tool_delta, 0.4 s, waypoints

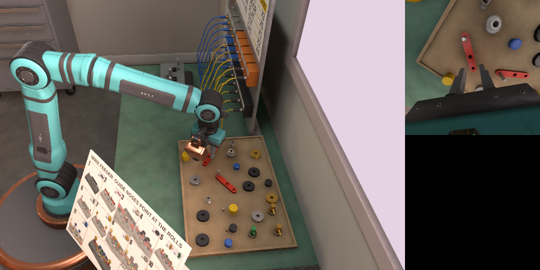R 35 956 856, 0 100 0, 88 0 -47, 31. Base. Camera 1018, 1 71 70, 100 -2 0

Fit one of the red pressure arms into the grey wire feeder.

R500500535500500500500 B500500500
